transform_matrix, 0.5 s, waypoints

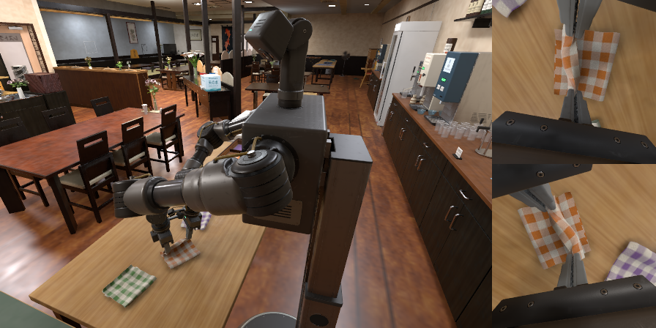R 453 -89 60, 17 8 -98, 73 -68 7, 2. L 508 1 56, 1 -9 -100, -73 68 -7, 3. Base. Camera -3 654 841, 23 -86 -45, -97 -26 0
right matrix: 0.664 0.729 0.168 0.453 0.727 -0.681 0.082 -0.089 0.175 0.068 -0.982 0.060; gripper: 0.002
left matrix: -0.686 -0.727 0.011 0.508 -0.725 0.683 -0.087 0.001 0.056 -0.067 -0.996 0.056; gripper: 0.003
base: 0.000 0.000 0.000

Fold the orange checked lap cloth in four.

right matrix: 0.664 0.729 0.170 0.465 0.728 -0.681 0.079 -0.102 0.174 0.071 -0.982 0.034; gripper: 0.000
left matrix: -0.687 -0.727 0.015 0.520 -0.725 0.683 -0.085 -0.010 0.052 -0.070 -0.996 0.033; gripper: 0.006
